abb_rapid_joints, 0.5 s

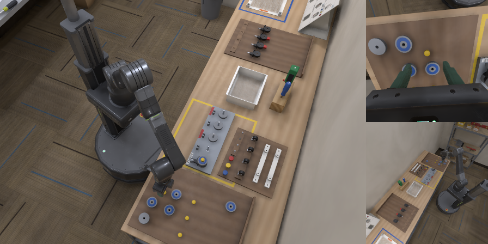R joints 19 51 71 0 58 -36, 588 -252 889, 0 1 -100, -28 96 1, 67. Torso joints 455. Base. Camera 918 -520 2189, -32 39 -86, 77 64 0
MoveAbsJ [19.1,50.8,71.0,0.2,58.4,-35.6], vmax, fine, tool0;
g_MoveTo 66.9;
Set_torso [455.2];
Set_base [0.0,0.0,0.0];

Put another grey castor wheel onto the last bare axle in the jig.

MoveAbsJ [29.5,59.2,56.9,-0.1,64.0,-45.8], vmax, fine, tool0;
Set_base [-0.1,0.2,0.0];
